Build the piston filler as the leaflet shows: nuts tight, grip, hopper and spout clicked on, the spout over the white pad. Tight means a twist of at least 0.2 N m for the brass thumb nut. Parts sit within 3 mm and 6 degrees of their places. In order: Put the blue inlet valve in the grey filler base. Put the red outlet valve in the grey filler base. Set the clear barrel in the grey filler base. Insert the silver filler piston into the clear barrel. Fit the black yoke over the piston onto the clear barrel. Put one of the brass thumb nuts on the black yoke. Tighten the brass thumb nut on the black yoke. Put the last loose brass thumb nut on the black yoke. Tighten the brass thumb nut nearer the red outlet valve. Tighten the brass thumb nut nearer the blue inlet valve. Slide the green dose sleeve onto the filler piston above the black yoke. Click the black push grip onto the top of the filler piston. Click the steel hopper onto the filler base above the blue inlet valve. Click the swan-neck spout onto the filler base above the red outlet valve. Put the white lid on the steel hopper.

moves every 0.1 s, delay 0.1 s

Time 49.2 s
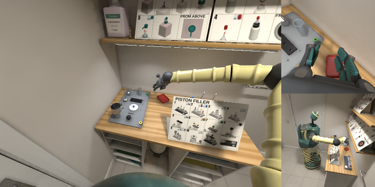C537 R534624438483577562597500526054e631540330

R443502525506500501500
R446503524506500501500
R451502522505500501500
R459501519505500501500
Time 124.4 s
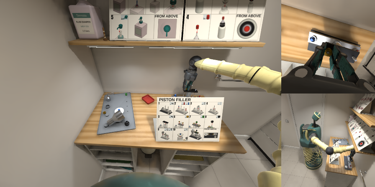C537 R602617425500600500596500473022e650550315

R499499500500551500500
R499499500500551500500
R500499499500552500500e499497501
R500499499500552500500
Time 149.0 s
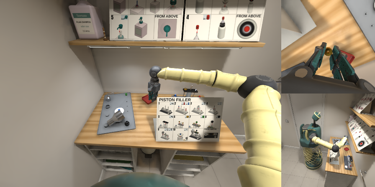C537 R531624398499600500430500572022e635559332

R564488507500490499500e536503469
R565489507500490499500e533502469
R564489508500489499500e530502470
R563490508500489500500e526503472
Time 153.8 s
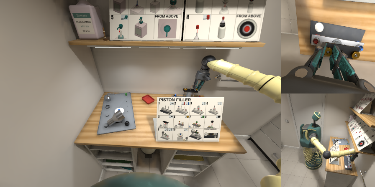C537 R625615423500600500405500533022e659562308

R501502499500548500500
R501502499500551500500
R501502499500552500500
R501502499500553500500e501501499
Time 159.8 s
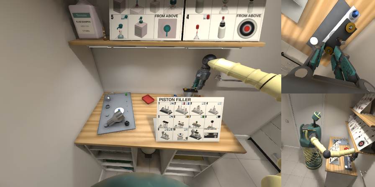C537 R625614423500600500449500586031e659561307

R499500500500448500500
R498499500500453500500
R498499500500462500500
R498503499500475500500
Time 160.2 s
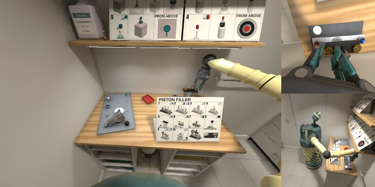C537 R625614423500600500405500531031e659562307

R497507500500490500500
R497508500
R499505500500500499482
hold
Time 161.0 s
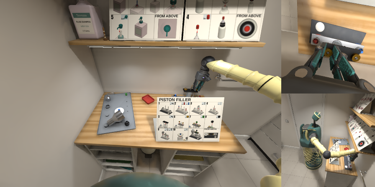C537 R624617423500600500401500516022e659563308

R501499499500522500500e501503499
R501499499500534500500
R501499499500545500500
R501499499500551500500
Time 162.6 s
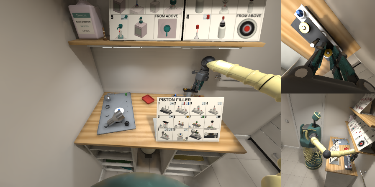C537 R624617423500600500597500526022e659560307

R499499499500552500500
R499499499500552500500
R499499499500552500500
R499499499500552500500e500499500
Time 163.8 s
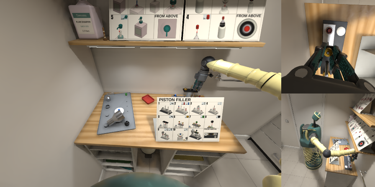C537 R624617423500600500455500411022e658556307

R499499499500514500500
hold
hold
R499499499499499500515
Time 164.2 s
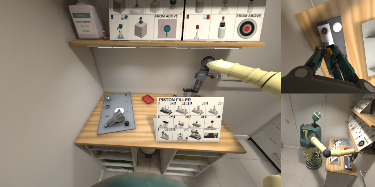C537 R624617423500600500439500421022e658556307

R499499499499500500509
R499499499500500500500
hold
hold
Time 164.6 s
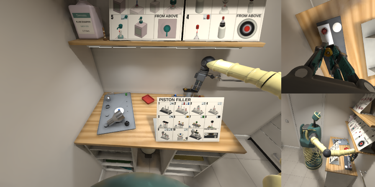C537 R624617423500600500439500421022e658556307

hold
hold
hold
hold
R500494499
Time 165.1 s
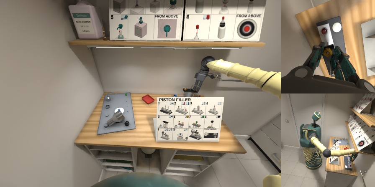C537 R624617423500600500439500421031e658556307

R501489499500498500500
R501491499500488500500
R500496500500475500500e501505500
R500499501500462500500
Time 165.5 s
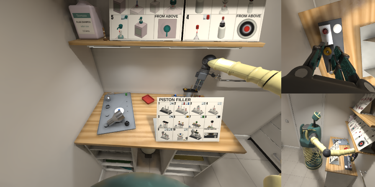C537 R625614423500600500455500411031e658556307

R500500500500453500500
R499499500500449500500
R499499499500448500500
R499499499500448500500
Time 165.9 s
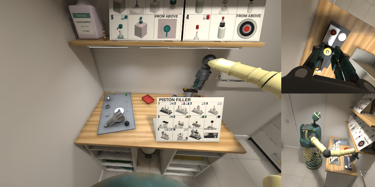C537 R625614423500600500528500404031e658557307

R500500500500449500500e501506500
R500500500500450500500
R500500500500449500500
R499499500501448500500
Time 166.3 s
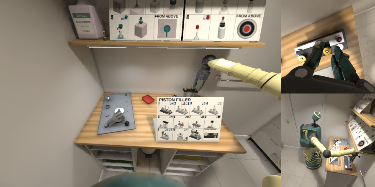C537 R625614423500600499586500450031e658559307

R498499499501447500500
R499499499500448500500
R499499500500449500500e500506502
R499499500500449500500
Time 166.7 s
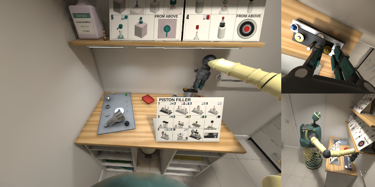C537 R625614423500600500599500516031e659559307

R500499500500449500500
R500499500500450500500
R499499500500450500500
R499500500500450500500
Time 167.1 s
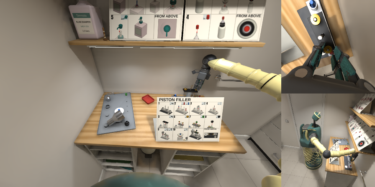C537 R625614423500600500553500585031e659560307

R499500500500450500500
R499500500500450500500e501506499
R499499500500450500500
R499500499500449500500
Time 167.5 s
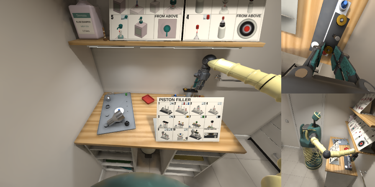C537 R625614423500600500481500598031e659562307

R499499500500450500500
R499499500500450500500
R499499500500450500500
R499500499500451500500e501504499
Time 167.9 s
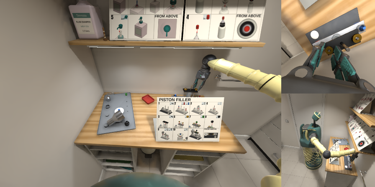C537 R625614423500600500419500559031e659562307

R500499499500458500500
R500500500500467500500
R497504500501481500500
R495508499
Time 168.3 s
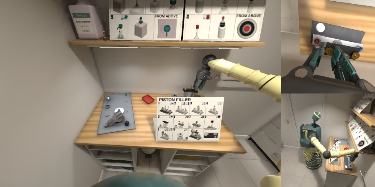C537 R625615423500600500401500513031e659563307

R497506500500499500500
R499503501500500500483
R499501500
hold
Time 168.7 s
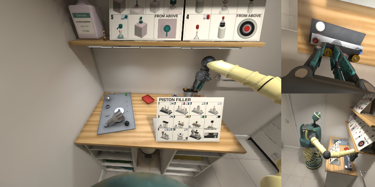C537 R624617423500600500401500512022e659564307

hold
R499499499499502500500
R499500499499513500500
R499500499500527499500
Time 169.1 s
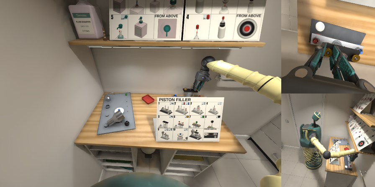C537 R624617423500600500402500520022e659563308

R499500499500540499500e501502498
R499499499500548500500
R500499499500552500500
R500499499500552500500
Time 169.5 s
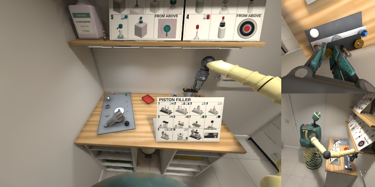C537 R624617423500600500436500577022e659563307

R500499499500551500500
R500499499500551500500
R500499498500551500500e501500499
R500499498500551500500
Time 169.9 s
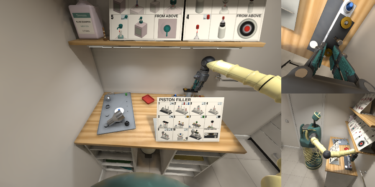C537 R624617423500600500507500600022e659562307

R500499498500551500500
R500499498500550500500
R500499499500550500500
R500499498500550500500e500501501
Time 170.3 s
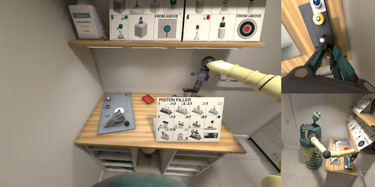C537 R624617423500600500567500574022e659561307

R500499498500551500500
R500499498500551500500
R499499499499551500500
R499499499499552500500
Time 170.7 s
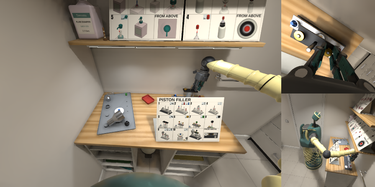C537 R624617423500600500600500498022e659560307

R499499499500551500500e500499500
R499499499500551500500
R499499499500551500500
R499499499500551500500
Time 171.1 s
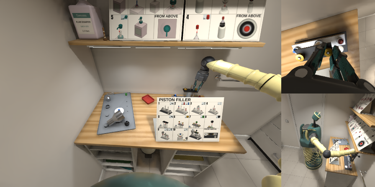C537 R624617423500600500571500429022e658559307

R499499499500552500500e500499500
R500499499500553500500
R500499499500553500500
R500499499500553500500
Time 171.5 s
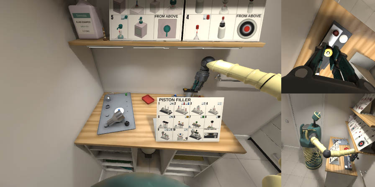C537 R624617423500600500500500400022e658558307

R500499499500549500500
R500499499500541500500e500500500
R500499499500530500500
R500499499500515500500
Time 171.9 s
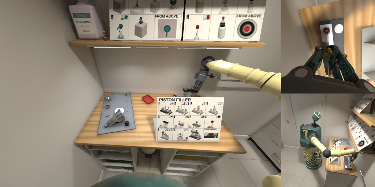C537 R624617423500600500446500416022e658557307

hold
hold
R500499499500500500514
R500499499500500500509
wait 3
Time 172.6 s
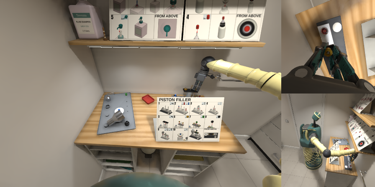C537 R624617423500600500439500421022e658557307

hold
hold
R500495500
R501490500500499500500
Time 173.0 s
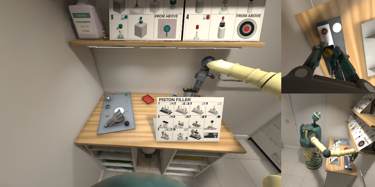C537 R625617423500600500439500421031e658557307

R501491500500489500500
R500496500500476500500
R499499500500463500500
R499500500500453500500
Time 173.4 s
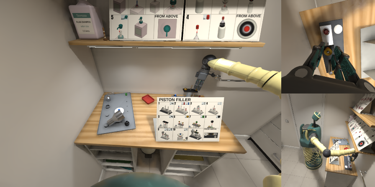C537 R625614423500600500460500408031e658556307

R499499499500449500500e501505500
R499499499500447500500
R499499499500448500500
R499500500500448500500
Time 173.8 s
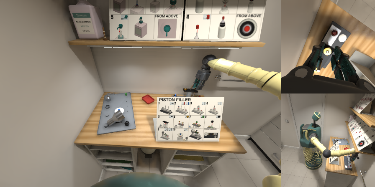C537 R625614423500600500535500406031e658557307

R499500500500448500500e501504499
R499499500500448500500
R499499500500449500500
R499499500501450500500
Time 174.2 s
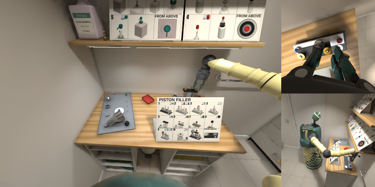C537 R625615423500600500591500458031e658559307

R499500500501451500500e501506501
R499499499500449500500
R499499500500448500500
R499499500500449500500
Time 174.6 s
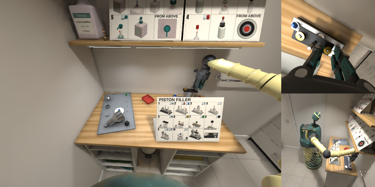C537 R625614423500600500595500532031e659560307

R499500499500449500500
R500500500500449500500e500504501
R500500500500448500500
R499499500500448500500
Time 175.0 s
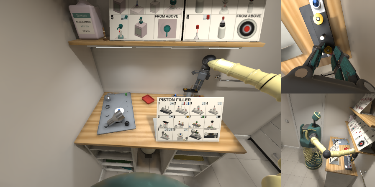C537 R625615423500600500546500589031e659561307

R499498499500449500500
R499498499500450500500e501504499
R499499499500450500500
R499500500500449500500
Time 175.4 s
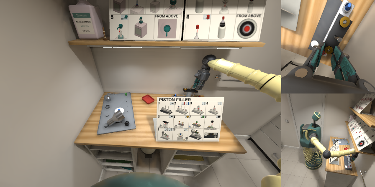C537 R625614423500600500472500596031e659562307

R499500500500449500500
R499499500500450500500
R499499500500452500500e500504501
R499499500501457500500
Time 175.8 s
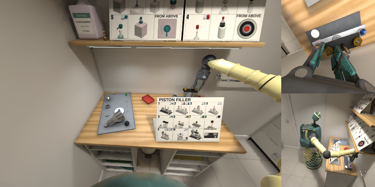C537 R625614423500600500414500551031e659563308

R500501500500467500500
R498503500500481500500
R496507500
R497507500
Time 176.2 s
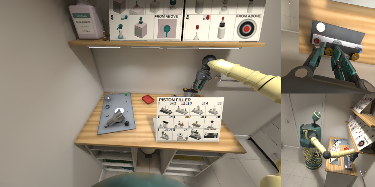C537 R625616423500600500401500512031e659564308

R499504500500500500483
hold
hold
hold
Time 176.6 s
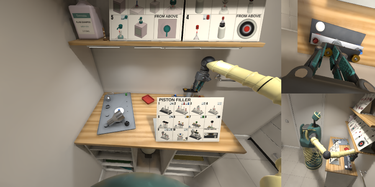C537 R624617423500600500401500512022e659564308

R499499499500503499500
R499499499500514499500
R499500499500526500500
R499500499500538500500
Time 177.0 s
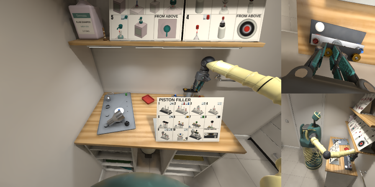C537 R624617423500600500404500526022e659564308

R499500499500546500500e501501498
R499500499500550500500
R499500499500551500500
R499500499500551500500
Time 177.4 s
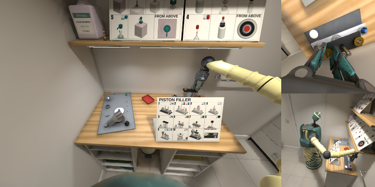C537 R624617423500600500442500581022e659563308

R499500499500550500500
R499500499500551500500e500502501
R500500499500551500500
R500500499500552500500
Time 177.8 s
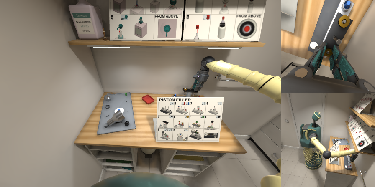C537 R624617423500600500514500599022e659563308

R500500499500553500500
R500500499500552500500
R500499499500552500500
R500499499500552500500e501500498
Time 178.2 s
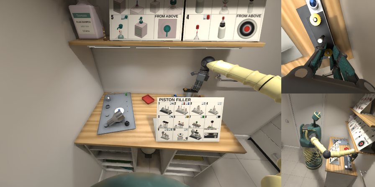C537 R624617423500600500579500561022e659561307

R500499498500551500500
R500499498500550500500
R500499499500551500500
R500499499500551500500
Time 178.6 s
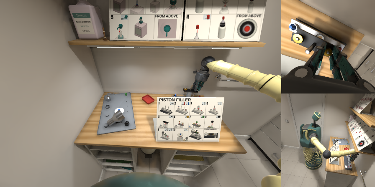C537 R624617423500600500599500490022e659560307

R501499499500552500500e500499500
R501499499500552500500
R500499499500550500500
R499499499500550500500
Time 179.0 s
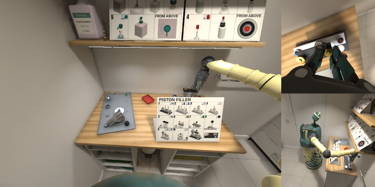C537 R625617423500600500564500423022e659559307

R500499499500551500500e500499500
R499499499500551500500
R500499499500551500500
R499499499500550500500
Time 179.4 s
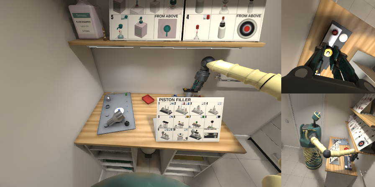C537 R624618423500600500494500400022e658558307

R500499499500543500500
R500499499500532500500e501501498
R500499499500518500500
hold
